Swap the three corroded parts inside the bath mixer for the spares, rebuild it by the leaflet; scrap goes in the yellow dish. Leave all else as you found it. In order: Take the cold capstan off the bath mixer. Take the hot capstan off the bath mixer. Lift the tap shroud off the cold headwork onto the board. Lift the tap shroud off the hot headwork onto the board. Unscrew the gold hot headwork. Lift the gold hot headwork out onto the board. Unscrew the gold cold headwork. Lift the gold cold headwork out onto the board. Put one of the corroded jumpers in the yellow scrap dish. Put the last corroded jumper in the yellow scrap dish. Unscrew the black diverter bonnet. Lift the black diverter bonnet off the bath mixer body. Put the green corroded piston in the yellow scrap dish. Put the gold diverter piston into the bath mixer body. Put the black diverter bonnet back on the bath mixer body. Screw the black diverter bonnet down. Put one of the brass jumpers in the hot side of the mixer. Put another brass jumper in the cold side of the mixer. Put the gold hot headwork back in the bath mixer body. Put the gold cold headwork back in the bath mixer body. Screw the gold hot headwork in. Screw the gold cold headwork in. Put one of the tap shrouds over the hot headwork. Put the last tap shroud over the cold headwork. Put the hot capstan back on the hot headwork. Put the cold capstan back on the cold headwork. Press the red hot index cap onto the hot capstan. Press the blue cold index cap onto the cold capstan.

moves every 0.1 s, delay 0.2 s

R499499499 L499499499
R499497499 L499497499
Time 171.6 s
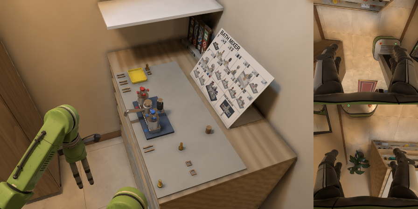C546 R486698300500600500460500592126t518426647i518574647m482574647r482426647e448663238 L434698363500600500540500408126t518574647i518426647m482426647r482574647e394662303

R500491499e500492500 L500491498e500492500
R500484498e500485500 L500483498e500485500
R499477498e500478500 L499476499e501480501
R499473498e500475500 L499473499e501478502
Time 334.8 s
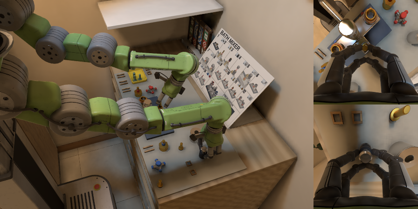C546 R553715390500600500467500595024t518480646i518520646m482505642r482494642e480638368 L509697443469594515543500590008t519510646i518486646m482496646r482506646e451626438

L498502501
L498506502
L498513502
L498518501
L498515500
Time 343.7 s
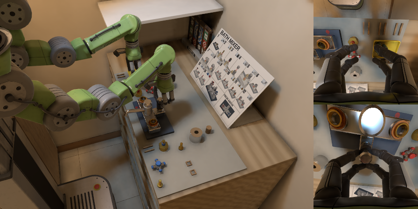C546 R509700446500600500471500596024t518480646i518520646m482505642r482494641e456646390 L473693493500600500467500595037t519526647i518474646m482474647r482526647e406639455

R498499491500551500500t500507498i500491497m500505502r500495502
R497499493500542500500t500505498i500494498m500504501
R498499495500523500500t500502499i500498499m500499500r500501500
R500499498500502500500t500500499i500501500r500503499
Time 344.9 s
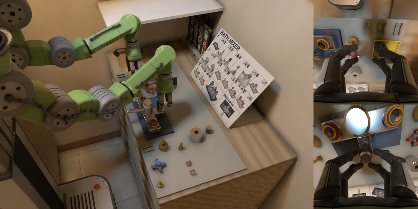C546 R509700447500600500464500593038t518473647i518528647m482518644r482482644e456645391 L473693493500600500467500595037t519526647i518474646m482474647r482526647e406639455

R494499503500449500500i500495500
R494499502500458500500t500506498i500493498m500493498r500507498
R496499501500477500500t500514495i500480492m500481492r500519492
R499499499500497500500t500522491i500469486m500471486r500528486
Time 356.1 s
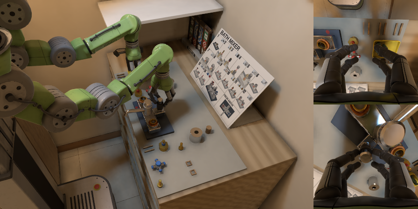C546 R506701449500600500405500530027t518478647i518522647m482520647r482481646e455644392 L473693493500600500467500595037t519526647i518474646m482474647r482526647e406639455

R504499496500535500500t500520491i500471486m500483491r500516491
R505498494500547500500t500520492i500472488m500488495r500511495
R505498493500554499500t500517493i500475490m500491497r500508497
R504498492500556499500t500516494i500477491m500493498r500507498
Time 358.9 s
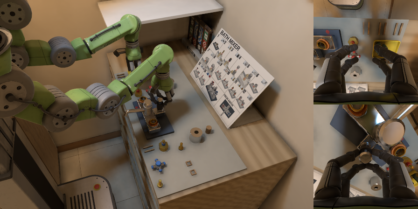C546 R508701448500600500426500567024t518480646i518520646m482505642r482494642e455645392 L473693493500600500467500595037t519526647i518474646m482474647r482526647e406639455

R502499490500557499500t500514495i500480493m500493497r500507497
R500499490500557500500t500512496i500482494m500495498r500505498
R499499490500556500500t500511497i500484495m500497499r500503499
R497499491500551500500t500509497i500486495m500498499r500502499
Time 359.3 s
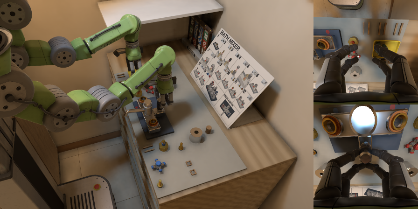C546 R510701445501600500490500600025t518480646i518521646m482505642r482494642e455647390 L473693493500600500467500595037t519526647i518474646m482474647r482526647e406639455

R497499493500542500500t500507498i500490497m500499500r500501500
R498499495500523501500t500502499i500496499m500499500r500501500
R499499498500503500500t500500499i500501500m500500499r500500499
R500499501500482500500t500499500i500501500m500501500r500499500
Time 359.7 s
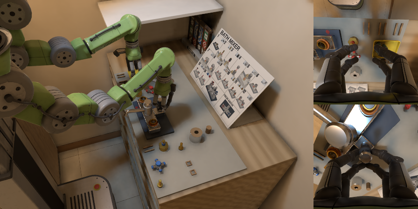C546 R509701443500600500555500584026t518479647i518521646m482506643r482493643e455649388 L473693493500600500467500595037t519526647i518474646m482474647r482526647e406639455

R501499504500465500500t500499500i500501500m500502500r500498500
R501499506500453500500t500498500i500502500m500502500r500498500
R500499507500446500500t500494500i500505500m500508501r500492501
R499499507500443500500t500494500i500506500m500515503r500485503
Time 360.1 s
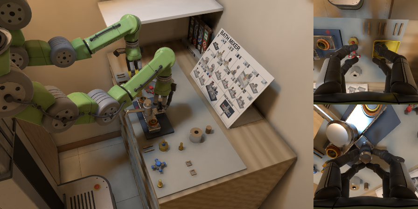C546 R509701444500600500525500597030t518477646i518523647m482508643r482491643e455647389 L473693493500600500467500595037t519526647i518474646m482474647r482526647e406639455

R497499507500442500500t500503500i500496500m500509504r500492504
R495499506500443500500t500505500i500495500
R494499505501444500500r500501501
R493500503501449500500t500505500i500495500
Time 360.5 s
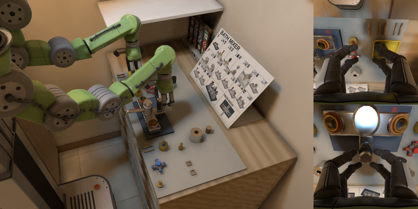C546 R509701447500600500445500583034t518475646i518525647m482519646r482480646e456645392 L473693493500600500467500595037t519526647i518474646m482474647r482526647e406639455

R493499502500458500500t500505498i500491497m500492497r500509497
R496499500500477500500t500515494i500476490m500477490r500523490
R499499499500498500500t500524489i500465482m500467482r500533482
R502498497500519500500t500521491i500470486m500477488r500523488
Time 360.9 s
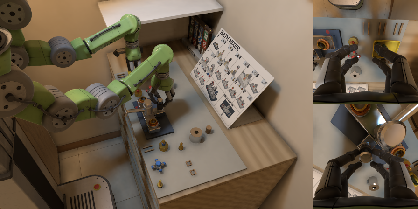C546 R506701449500600500405500530026t518479646i518521647m482515645r482486645e455644392 L473693493500600500467500595037t519526647i518474646m482474647r482526647e406639455

R504498496500535500500t500520492i500472487m500484492r500516492
R505498494500547500500t501517494i500475490m500487495r500512495
R505498493500553500500t501515495i500478492m500490496r500510496
R504498491500556500500t500514496i500480493m500492497r500508497
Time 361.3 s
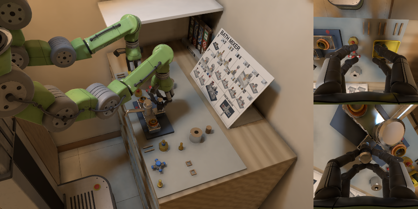C546 R508701448500600500420500560024t518480646i518520646m482506642r482495642e455645392 L473693493500600500467500595037t519526647i518474646m482474647r482526647e406639455

R502498490500557500500t500511496i500483494m500495498r500505498
R500499490500557500500t500509497i500487495m500498499r500502499
R499499490500556500500t500506498i500491497m500499500r500501500
R497499491500551500500t500502499i500497499m500499500r500501500
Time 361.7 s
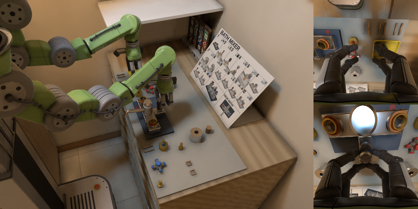C546 R510701445500600500490500600025t518480646i518521646m482506643r482494643e456647390 L473693493500600500467500595037t519526647i518474646m482474647r482526647e406639455

R497499493500543500500t500499500i500500501m500499500r500501500
R497499495500525500500i500501500m500500499r500499499
R498499497500509500500t500499500i500501500m500501500
Rt500498500i500502500m500502500r500498500
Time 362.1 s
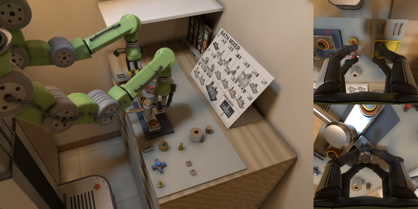C546 R509701442500600500556500583028t518478647i518522647m482507644r482493643e454649388 L473693493500600500467500595037t519526647i518474646m482474647r482526647e406639455

Rt500494500i500505499m500508501r500492501
Rt500494500i500507499m500516502r500484503
R500499499500498500500t500497500i500504500m500516503r500484503
R500499499500496500500i500501500m500512502r500488502
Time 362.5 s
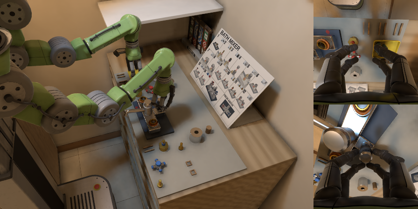C546 R509701442500600500558500581036t518474647i518526647m482512644r482488643e454649388 L473693493500600500467500595037t519526647i518474646m482474647r482526647e406639455

R500499501500486500500t500501500i500499500r500494501
R501500503500471500500m500503501r500497501
R501500505500458500500
R501499506500449500500m500501500
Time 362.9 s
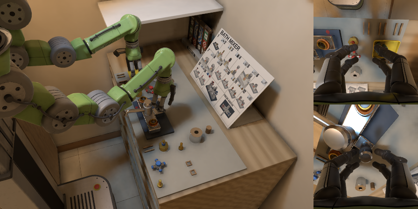C546 R509701443500600500545500589040t518472647i518528647m482526646r482474646e455648389 L473693493500600500467500595037t519526647i518474646m482474647r482526647e406639455

R499498507500445500500
R497498508501443500500t500501500m500499500r500501500
R495499507501443500500t500505500i500495500m500495500r500505500
R495499505500443500500t500505500
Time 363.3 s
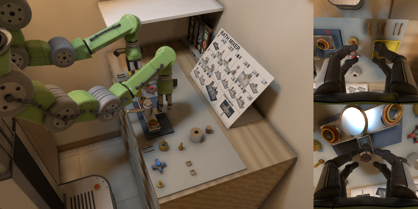C546 R509701446500600500472500596039t518473647i518528646m482527646r482473647e456645391 L473693493500600500467500595037t519526647i518474646m482474647r482526647e406639455

R494499503500447500500t500505500i500495500m500495500r500505500
R493499502501453500500t500505500i500495500m500495500r500505500
R495500501501469500500i500495500
R498499500500489500500t500508497i500488496m500489496r500512496
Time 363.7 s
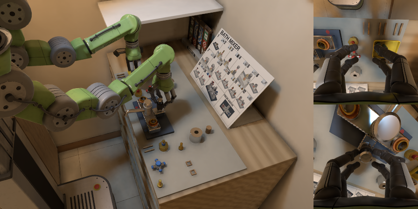C546 R507701449500600500411500546029t518478647i518523647m482522647r482478647e455644392 L473693493500600500467500595037t519526647i518474646m482474647r482526647e406639455

R500499498500511499500t500521491i500471487m500473487r500528487
R503500496500529499500t500526487i500463480m500467481r500533481
R505499495500543500500t500521490i500470486m500482490r500518490
R505498493500552500500t500516493i500477490m500492496r500508496
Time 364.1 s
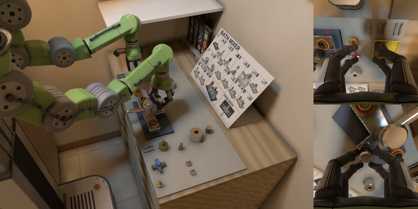C546 R507701449500600500409500541024t518480646i518520646m482506641r482495641e455645392 L473693493500600500467500595037t519526647i518474646m482474647r482526647e406639455

R504498492500556500500t500513495i500481493m500496499r500504499
R503498491500557500500t500511496i500484494m500498500r500501500
R501498490500557500500t501510496i500485495m500499500r500501500
R500499490500557500500i500486495m500499500r500500499
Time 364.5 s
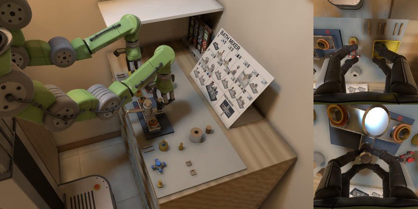C546 R509701447500600500462500593024t518480646i518520646m482506641r482494641e456646391 L473693493500600500467500595037t519526647i518474646m482474647r482526647e406639455

R498499491500553500500t500509497i500487496m500501500r500499500
R497499492500547500500t500508497i500489496
R497499494500531500500t500504498i500495498
R499499497500511500500t501500500i500500501m500499500r500501500
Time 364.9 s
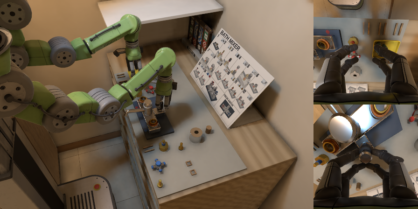C546 R509701443500600500540500592025t518480646i518521646m482507642r482492642e455648388 L473693493500600500467500595037t519526647i518474646m482474647r482526647e406639455

R500499500500490500500t500499500i500501500m500501500r500499500
R501499503500471500500t500499500i500501500
R501499505500457500500t500498499i500502499m500503500r500497500
R500499507500448500500t500497500i500503500m500504501r500496501
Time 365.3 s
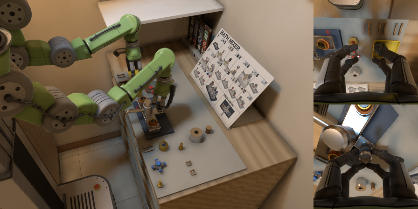C546 R509701443500600500546500589028t519478646i518522647m482508642r482492642e455648389 L473693493500600500467500595037t519526647i518474646m482474647r482526647e406639455

R499499507500445500500t500494500i500506500m500513503r500487503
R497499507500443500500t500499501i500501501m500512504r500488504
R496499506500443500500t500504500i500496500m500506503r500494503
R494499506501443500500t500504500i500495500m500500502
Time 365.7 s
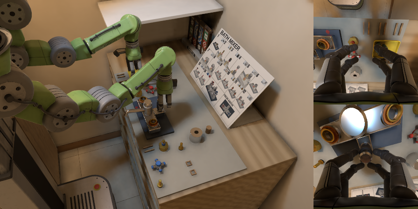C546 R509701446500600500472500596037t519473646i518526646m482516644r482484644e456645391 L473693493500600500467500595037t519526647i518474646m482474647r482526647e406639455

R493499504501446500500t500505500i500495500r500502501
R493499502500453500500t500501500i500499500m500501500r500499500
R495499501500469500500t500515495i500479492m500481492r500520492
R498499500500489500500t500526488i500462481m500465481r500535481
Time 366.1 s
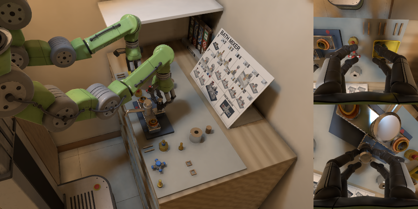C546 R507701449500600500411500546028t519478647i518523647m482519646r482481646e455644392 L473693493500600500467500595037t519526647i518474646m482474647r482526647e406639455

R501499498500511500500t500530485i500459476m500463478r500537478
R504499497500529500500t499525488i500464481m500479488r500520488
R505499495500543500500t499523490i500468485m500483492r500517492
R506498494500552499500t500519493i500472488m500487495r500513495
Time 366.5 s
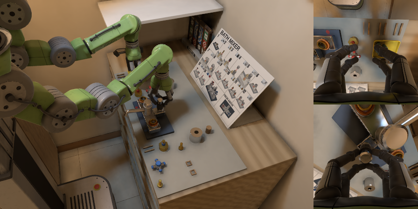C546 R507701449500600500409500541023t519481646i518520646m482505641r482495640e455644392 L473693493500600500467500595037t519526647i518474646m482474647r482526647e406639455

R505498493500556499500t500517494i500475490m500489496r500510496
R504498491500557500500t500515495i500478492m500492497r500508497
R502499490500558500500t500513496i500482494m500496498r500504498
R501499490500557500500t500510497i500486496m500499500r500501500
